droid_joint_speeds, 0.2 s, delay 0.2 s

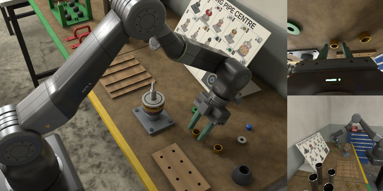R joints 4 60 64 -2 86 -4, 564 -110 24, -50 1 -87, 0 -100 -1, 45. Torso joints 480. Base. Camera 114 -599 809, 34 64 -69, 87 -48 -2

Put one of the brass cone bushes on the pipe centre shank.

[0.00, 0.00, 0.01, 0.00, -0.01, 0.00, 0.65, 0.000, 0.000, 0.000, 0.00]
